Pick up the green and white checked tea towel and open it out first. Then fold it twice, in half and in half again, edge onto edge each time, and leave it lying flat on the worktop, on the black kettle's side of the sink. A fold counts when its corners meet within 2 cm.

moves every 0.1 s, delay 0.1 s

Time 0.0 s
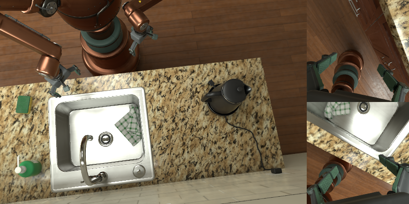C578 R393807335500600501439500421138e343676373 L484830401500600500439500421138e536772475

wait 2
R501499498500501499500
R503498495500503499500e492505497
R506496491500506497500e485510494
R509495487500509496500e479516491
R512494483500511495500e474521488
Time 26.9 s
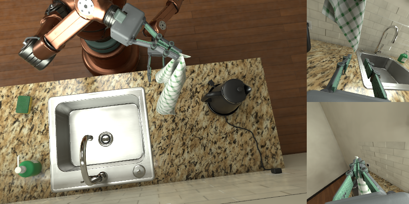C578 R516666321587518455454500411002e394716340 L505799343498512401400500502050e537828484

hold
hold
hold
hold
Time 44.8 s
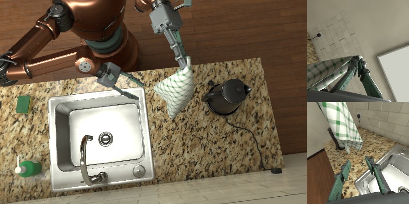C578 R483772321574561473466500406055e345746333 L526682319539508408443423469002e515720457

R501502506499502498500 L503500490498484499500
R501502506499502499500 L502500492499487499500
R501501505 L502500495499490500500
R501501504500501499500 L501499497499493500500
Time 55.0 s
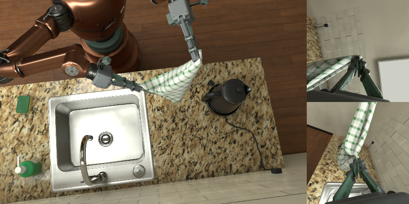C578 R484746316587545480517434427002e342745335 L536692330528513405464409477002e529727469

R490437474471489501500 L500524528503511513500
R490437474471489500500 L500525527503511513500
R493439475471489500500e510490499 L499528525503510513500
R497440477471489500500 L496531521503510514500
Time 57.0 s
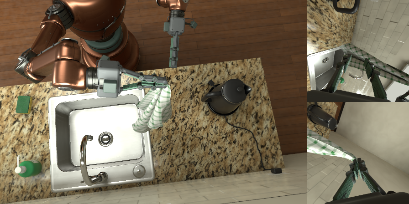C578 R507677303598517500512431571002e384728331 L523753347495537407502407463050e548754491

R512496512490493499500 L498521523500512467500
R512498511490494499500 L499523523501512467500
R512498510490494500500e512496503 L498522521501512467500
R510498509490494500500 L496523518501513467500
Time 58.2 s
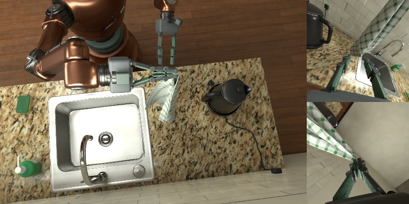C578 R515676309598517511500447585002e394727332 L516775357500541409405473487050e549752501

L490516499500511474500
R500499501499499500500
hold
hold
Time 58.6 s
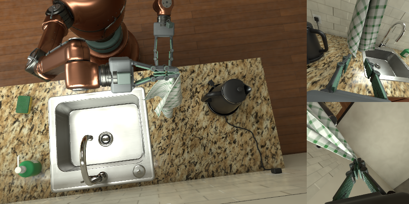C578 R515676310598517512498448586002e394727332 L513779357501541409400500499050e549752499

hold
hold
hold
hold
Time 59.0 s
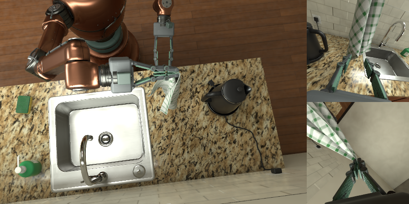C578 R515676310598517512498448585002e395727332 L513780357501541409400500499050e549752499

hold
hold
hold
hold
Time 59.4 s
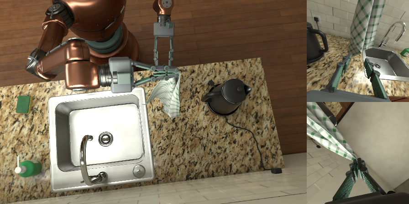C578 R515676310598517512498448586002e395727332 L513780357501541409400500499050e549752499

hold
hold
hold
hold
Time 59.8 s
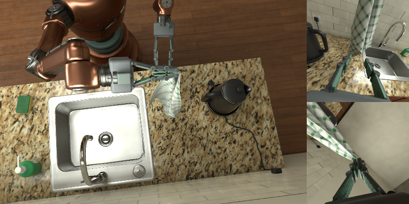C578 R515675310598517512498448586002e395727332 L513780357501541409400500499050e549752499

hold
hold
hold
hold
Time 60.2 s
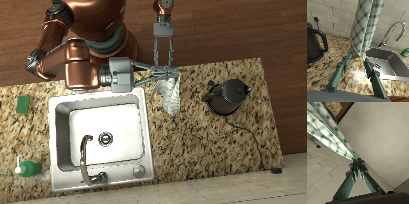C578 R515675310598517512498448586002e395727332 L513780357501541409400500499050e549752499

hold
hold
hold
hold
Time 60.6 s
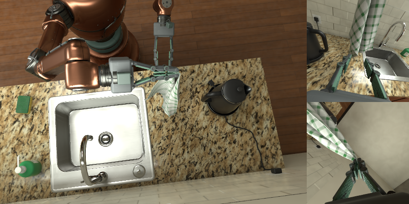C578 R515676310598517512498448586002e395727332 L513780357501541409400500499050e549752499

hold
hold
hold
hold
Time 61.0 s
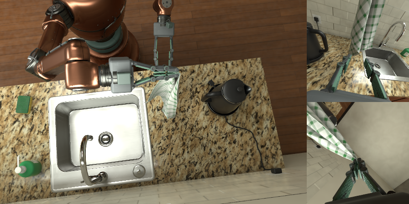C578 R515675310598517512498448586002e395727332 L513780357501541409400500499050e549752499

hold
hold
hold
hold
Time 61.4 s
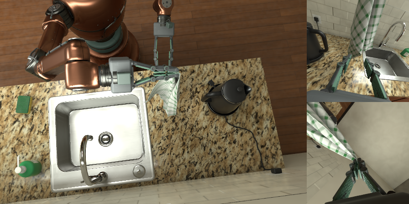C578 R515676310598517512498448586002e395727332 L513780357501541409400500499050e549752499

hold
hold
hold
hold
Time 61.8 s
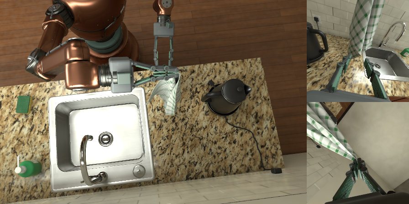C578 R515676310598517512498448586002e395727332 L513780357501541409400500499050e549752499

hold
hold
hold
hold
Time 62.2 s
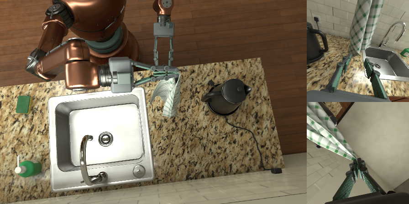C578 R515676310598517512498448586002e395727332 L513780357501541409400500499050e549752499

hold
hold
hold
hold
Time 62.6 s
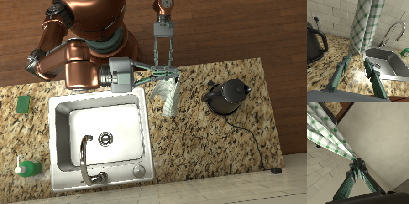C578 R515676310598517512498448586002e395727332 L513780357501541409400500499050e549752499

hold
hold
hold
hold
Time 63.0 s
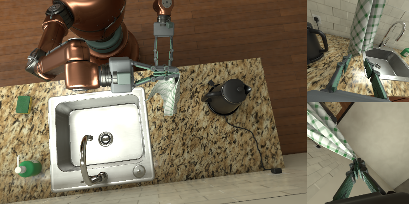C578 R515675310598517512498448586002e395727332 L513780357501541409400500499050e549752499

hold
hold
hold
hold
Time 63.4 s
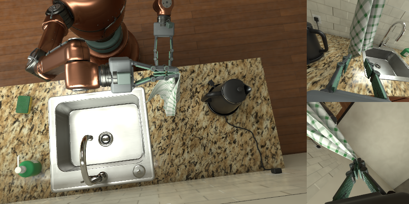C578 R515676310598517512498448586002e395727332 L513780357501541409400500499050e549752499

hold
hold
hold
hold
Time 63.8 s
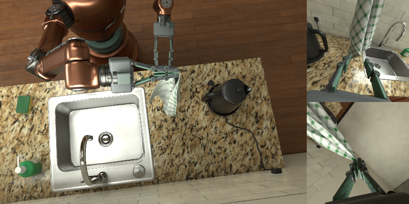C578 R515676310598517512498448586002e395727332 L513780357501541409400500499050e549752499

hold
hold
hold
hold
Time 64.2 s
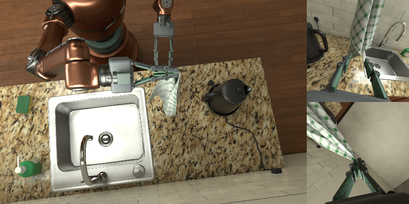C578 R515676310598517512498448586002e395727332 L513780357501541409400500499050e549752499

hold
hold
hold
hold
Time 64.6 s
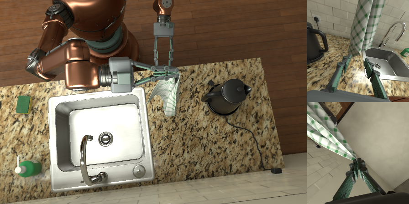C578 R515676310598517512498448586002e395727332 L513780357501541409400500499050e549752499

hold
hold
hold
hold
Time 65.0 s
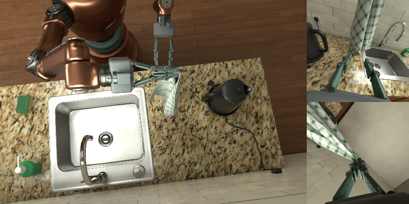C578 R515676310598517512498448586002e395727332 L513780357501541409400500499050e549752499

hold
hold
hold
hold
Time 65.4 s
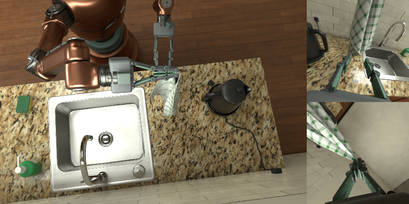C578 R515676310598517512498448586002e395727332 L513780357501541409400500499050e549752499

hold
hold
hold
hold
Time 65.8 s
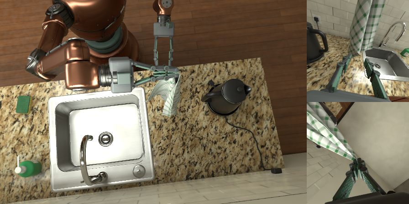C578 R515676310598517512498448586002e395727332 L513780357501541409400500499050e549752499

hold
hold
hold
hold
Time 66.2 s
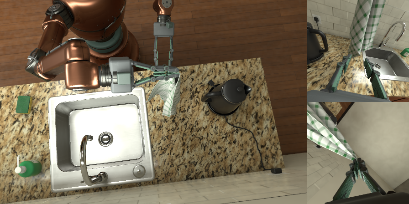C578 R515676310598517512498448586002e395727332 L513780357501541409400500499050e549752499

hold
hold
hold
hold
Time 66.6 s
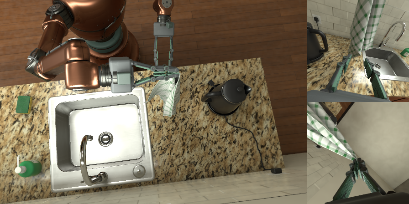C578 R515676310598517512498448586002e395727332 L513780357501541409400500499050e549752499

hold
hold
hold
hold
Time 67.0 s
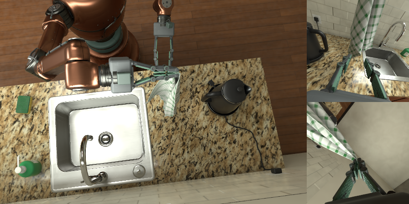C578 R515676310598517512498448586002e395727332 L513780357501541409400500499050e549752499

hold
hold
hold
hold
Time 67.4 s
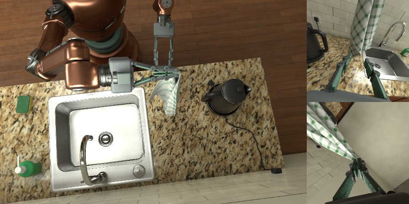C578 R515676310598517512498448586002e395727332 L513780357501541409400500499050e549752499

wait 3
R500499500500501500500 L500499500499500501500
R499499500500504500500 L499499500499499501500
R499499500500506500500
R499499501500509500500 L499499500500498500500
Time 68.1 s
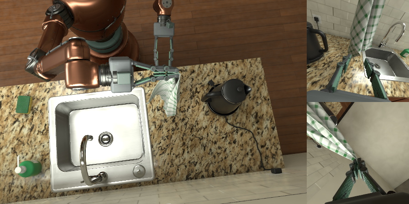C578 R515675310598517510500448585002e394727332 L513780357501541409400499499050e549753499

R499499501500511500500
R499499500500514500500 L499499500501498500500
R499499499500517500500e482494503 L500499500501498500500
R500500499500520500500 L499499499501497500500
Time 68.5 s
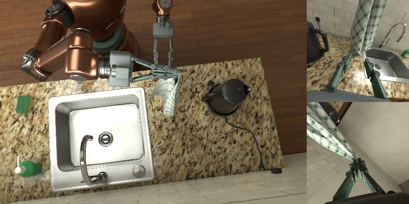C578 R515675309598517498511448585002e390727332 L513779357503541409400499497050e549753498

R499499500500522499500 L499499499501497500500
R500500500500524499500 L499499499501496500500
R500499500499524499500 L500499500502496500500
R501498499499524499500e505488509 L499498500
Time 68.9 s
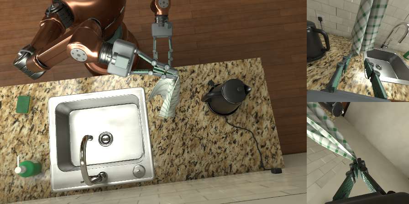C578 R515676309595517474532448579002e386724334 L513779356506542409400499493050e549752497

R501498499499524499500 L499498500501497500500
R501498499500525499500 L499498499501496500500
R501498499500525499500 L500499499501496500500
R501498498500525499500 L500499499501496500500
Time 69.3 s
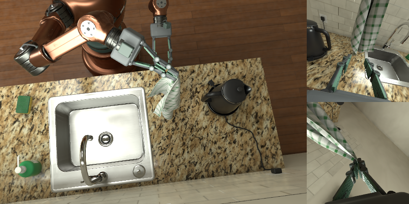C578 R515675309585516449551448568002e388720336 L513779356510543410401499489050e548751495

R501498498499525499500 L500499500501496500500
R502499498499525499500 L499499500501497500500
R502499498499525500500 L499498499501497500500
R502499498499525500500 L499498499501497500500
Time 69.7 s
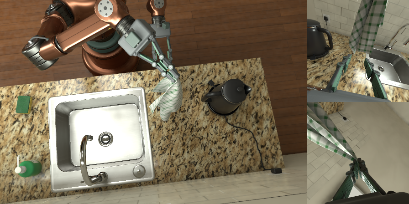C578 R516675308568515428567448552002e397716341 L513779356513545411401499485050e547749493

R502498498499524500500e539484525 L499498499501496500500e496491494
R502499498499523499500 L499499500501496500500e496492494
R501498498499521499500 L499499500501497500500
R501499499500518500500 L499499500501498500500
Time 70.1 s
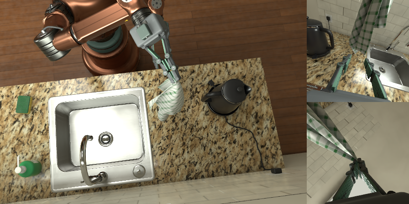C578 R517675307549515414578448535002e409711348 L513778355516545412402499482050e546747491

R501499499500516500500 L499499499501498500500
R501499499500513500500 L499499499501498500500
R500499499499510500500
R500500499499507500500
